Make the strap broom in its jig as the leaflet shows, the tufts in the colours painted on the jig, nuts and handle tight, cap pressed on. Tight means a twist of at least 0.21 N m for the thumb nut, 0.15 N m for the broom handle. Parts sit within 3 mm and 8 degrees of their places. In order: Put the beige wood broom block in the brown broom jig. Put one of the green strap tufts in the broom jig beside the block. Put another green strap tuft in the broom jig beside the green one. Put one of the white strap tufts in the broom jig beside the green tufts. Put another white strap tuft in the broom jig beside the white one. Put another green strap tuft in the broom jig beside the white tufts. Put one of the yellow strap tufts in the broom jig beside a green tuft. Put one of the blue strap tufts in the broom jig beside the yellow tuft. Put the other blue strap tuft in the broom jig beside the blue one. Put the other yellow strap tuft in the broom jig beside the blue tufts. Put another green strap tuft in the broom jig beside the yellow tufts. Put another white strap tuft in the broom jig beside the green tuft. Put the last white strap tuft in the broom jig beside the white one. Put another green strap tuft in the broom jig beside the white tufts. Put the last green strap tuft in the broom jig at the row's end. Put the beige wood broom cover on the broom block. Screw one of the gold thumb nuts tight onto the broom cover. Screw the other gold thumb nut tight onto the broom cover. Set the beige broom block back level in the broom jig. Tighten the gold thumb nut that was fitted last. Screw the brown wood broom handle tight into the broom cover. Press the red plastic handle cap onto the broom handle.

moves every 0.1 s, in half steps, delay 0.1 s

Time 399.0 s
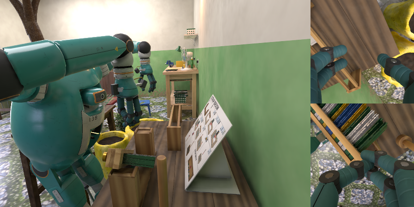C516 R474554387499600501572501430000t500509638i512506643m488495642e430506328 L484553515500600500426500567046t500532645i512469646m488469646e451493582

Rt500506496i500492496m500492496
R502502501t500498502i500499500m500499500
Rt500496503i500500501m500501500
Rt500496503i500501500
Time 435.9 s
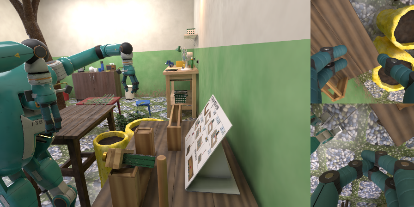C516 R414555383499600501572501430000t500509638i512507644m488497643e369506324 L459553515500600500426500567046t500532645i512469646m488469646e407496569

Rt500503498i500493497m500493496
Rt500505497i500492496m500492495
Rt500501500i500495498m500495498
Rt500500501i500496498m500496498
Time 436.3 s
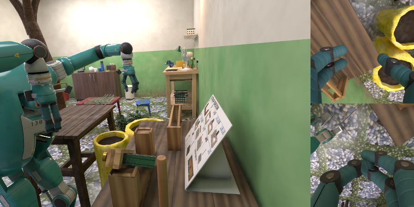C516 R414555383499600501572501430000t500508638i512507644m488497644e369506324 L459553515500600500426500567046t500532645i512469646m488469646e407496569

hold
Rt500497502i500498499m500498499
Rt500498502
hold
Rt500497502i500499499
Rm500498498
hold
Rt500499501i500497499m500497498
Rt500502500i500494498m500494497
R502504501498498499500t500499501i500497499m500498499 L503500503500498500500
R505510507497496495500t500475509i500517504m500521505 L509502508500492500500
R507520513492492491500t500447510i500539504m500542506 L518502512500482500500
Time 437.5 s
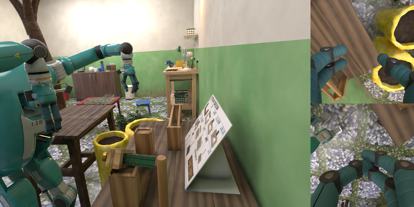C516 R414555384500600500572500431000t500509638i512507644m488497644e370507325 L460553516500600500425500566046t500532645i512469646m488469646e407497569

R512532520487486484500t500433508i500546504m500558504 L528504520500474500500
R516540525483482479500i500539500 L536504526500468500500
R517544527482480478500t500471497i500522498m500533497 L537504527500466500500
R517546527480480477500 L538502526500466500500
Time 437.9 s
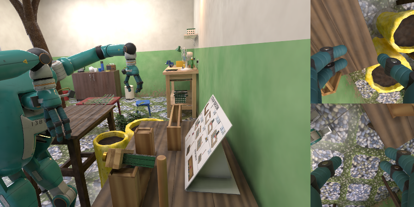C516 R417562388513599490578484440086t500446647i512551648m488549649e376510328 L466554520500600500413500550046t500532645i512469646m488469646e409498568

R519548528480480477500 L538502526500466500500
R520548529483480476500i500502499 L540502527501466498500
R519546528483480476500 L540504527501466498500
R517546527482480478500 L540504527500466500500
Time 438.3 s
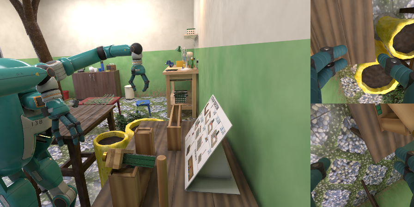C516 R422572393531593480582463456099t500442646i512557647m488558647e385517334 L474555526500600500404500526046t500532645i512469646m488469646e412499565

R516546525482480478500 L538504526500466500500
R517546524482480478500 L534502525500468500500
R518540522480480477500 L525502517501476498500
R519534521482480475500e526526531 L514500511501486498500
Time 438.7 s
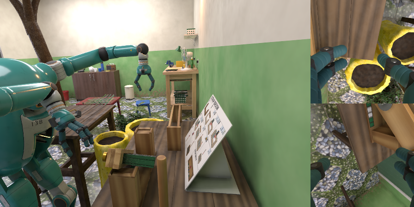C516 R426582399549583474579445474099t500441645i512558646m488558646e392525341 L482555531500600500400500503046t500532645i512469646m488469646e415500563

R519528518483480476500 L506500505
R519524515482480478500
R518522512482480478500
R520520511482480478500
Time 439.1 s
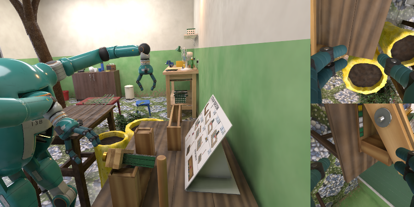C516 R431587402566569472571430494099t500441645i512558646m488558646e396530347 L483555532500600500400500499046t500532645i512469646m488469646e415500562

R520518511482480478500
R520516511482480478500
R518514509482480478500
R519512508482480478500e511506519
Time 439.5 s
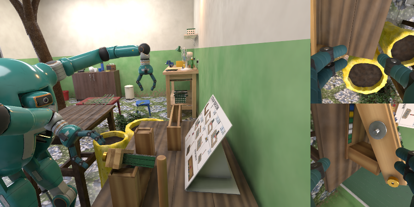C516 R435591404580553474558420514099t500441645i512558646m488558646e398534351 L483555532500600500400500499046t500532645i512469646m488469646e415500562

R522512508482480475500
R522512508483480476500
R519514508482480478500
R521512509482480478500
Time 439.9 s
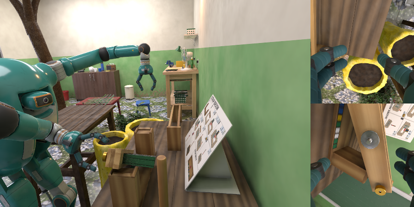C516 R440593406592535481540414533099t500441645i512558646m488558646e400536354 L483555532500600500400500499046t500532645i512469646m488469646e415500562

R522512508482480478500e511504519
R518510507482482481500
R513508506487486484500e501510506
R507504503492490491500
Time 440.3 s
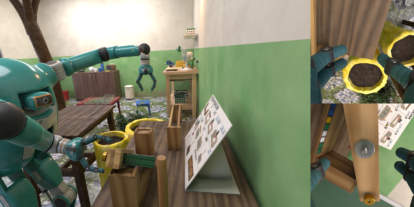C516 R444595408598519490521415549099t500441645i512558646m488558646e401537357 L483555532500600500400500499046t500532645i512469646m488469646e415500562

hold
R502502501
hold
R500500500
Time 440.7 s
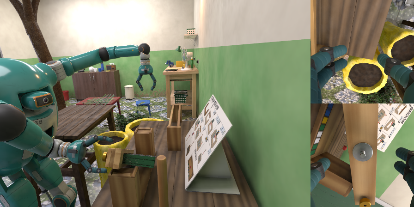C516 R445595408598516493517416552099t500441645i512558646m488558646e401538357 L483555532500600500400500499046t500532645i512469646m488469646e415500562

hold
hold
R500498497
hold
hold
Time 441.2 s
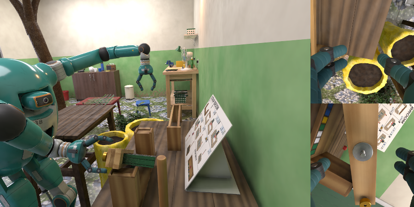C516 R445595408598516493517416551099t500441645i512558646m488558646e401537357 L483555532500600500400500499046t500532645i512469646m488469646e415500562

hold
R508502499e495508493
R517504498
R522504498e490510490
R524502499
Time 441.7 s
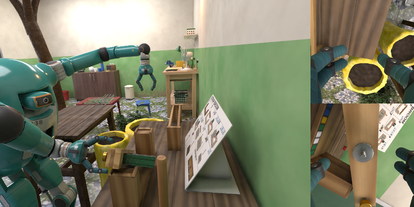C516 R447596408598516493517416552099t500441645i512558646m488558646e400539355 L483555532500600500400500499046t500532645i512469646m488469646e415500562

R525502497
R525504497500500500500
R527504498
R527504498
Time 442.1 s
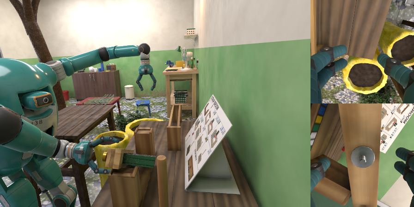C516 R452596407598516493517416552099t500441645i512558646m488558646e400539355 L483555532500600500400500499046t500532645i512469646m488469646e415500562

R526502500
R526502500
R527504498
R525504497
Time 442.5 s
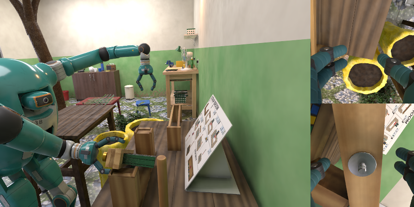C516 R459597407598516493517416552099t500441645i512558646m488558646e400538355 L483555532500600500400500499046t500532645i512469646m488469646e415500562

R521504499
R517504501
R511502499
hold
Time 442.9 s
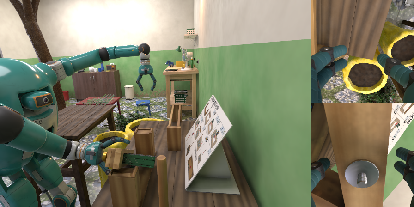C516 R463598407598516493517416551099t500441645i512558646m488558646e400538356 L483555532500600500400500499046t500532645i512469646m488469646e415500562

hold
hold
Rt500506500i500494500m500495500
hold
Ri500494500m500494500
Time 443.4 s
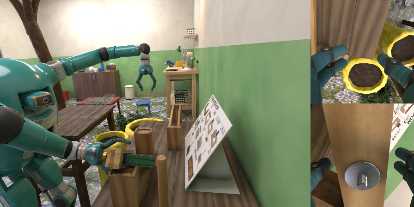C516 R463598407598516493517416551092t500445645i512554646m488555646e400538356 L483555532500600500400500499046t500532645i512469646m488469646e415500562

Ri500494500m500494500
Ri500494500m500494500
Rt500501500i500494500m500494500
Rt500503500i500494500m500494500
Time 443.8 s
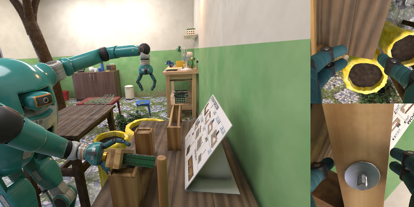C516 R463598407598516493517416551084t500447645i512548646m488549646e400538356 L483555532500600500400500499046t500532645i512469646m488469646e415500562

Rt500504500i500494500m500494500
Rt500504500i500495500m500495500
Rt500504500i500495500m500495500
Rt500504500i500495500m500495500
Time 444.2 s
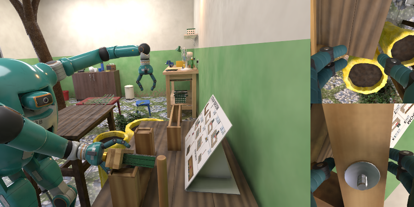C516 R463598407598516493517416551074t500451645i512542646m488543646e400538356 L483555532500600500400500499046t500532645i512469646m488469646e415500562

Rt500504500i500495500m500495500
Rt500504500i500495500m500495500
Rt500505500i500495500m500495500
Rt500505500i500495500m500495500
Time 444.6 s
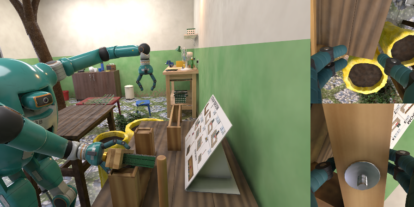C516 R463598407598516493517416551064t500456645i512537646m488537646e400538356 L483555532500600500400500499046t500532645i512469646m488469646e415500562

Rt500505500i500501500m500495500
Rt500505500i500501500m500501500
Rt500505500m500501500
Rt500505500
Rt500505500i500495500m500495500
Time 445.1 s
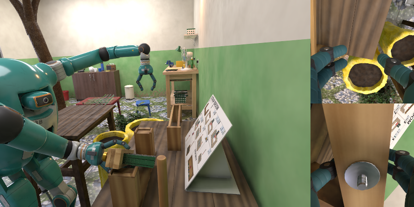C516 R463598407598516493517416551055t500463646i512536646m488536647e400538356 L483555532500600500400500499046t500532645i512469646m488469646e415500562

Rt500519496i500484497m500483497
Rt500532490i500473494m500473494
Rt500536486i500471492m500470491
Rt500537486i500470492m500469491
Rt500537486
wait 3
R499500502
hold
hold
R499496502
R499492502
R500486503e505488504
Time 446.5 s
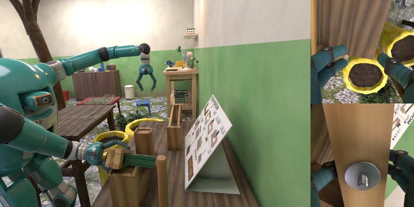C516 R463598407598516493517416551053t500464645i512535646m488535646e400538355 L483555532500600500400500499046t500532645i512469646m488469646e415500562

R500482503
R502478501
R500482500
R500480500
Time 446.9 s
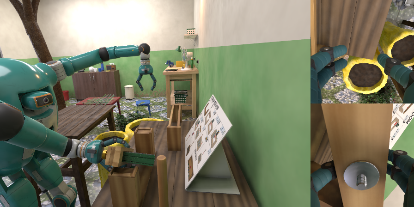C516 R463595407598516493518416551053t500464645i512534646m488534646e401536355 L483555532500600500400500499046t500532645i512469646m488469646e415500562

R500480500
R500482500
R500488500
R500492500
